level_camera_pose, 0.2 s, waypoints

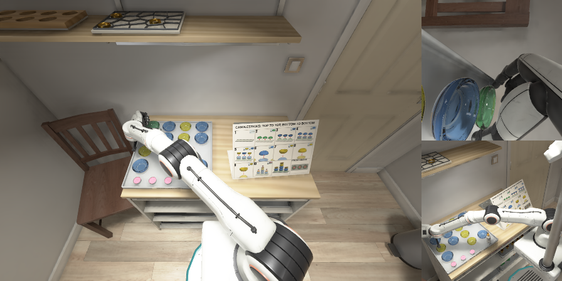R -384 791 774, 41 68 61, -83 0 56, 69, tips 21 5 177, 21 128 178, 9 62 105, -14 57 94, -30 55 85. Base. Head 0 50. Camera 828, 0 77 64, 100 0 0
R404698443541568561417500556069t500500500i500500500m500500500r500500500l500500500 B500500500 E500500

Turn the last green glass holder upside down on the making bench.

Rt500499499i500501500
